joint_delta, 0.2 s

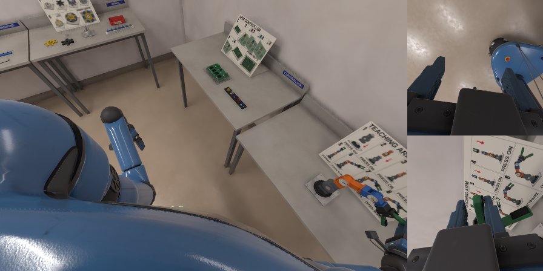R joints 73 5 77 92 -48 -21, 391 -675 981, 90 -43 -7, -16 -19 -97, 30. L joints 46 6 109 0 -115 -46, 345 489 954, 0 0 -100, 0 -100 0, 94. Torso joints 770. Base. Camera 94 24 1681, 49 18 -85, 34 -94 0

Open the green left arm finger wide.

R500500500501501499515 B500500500
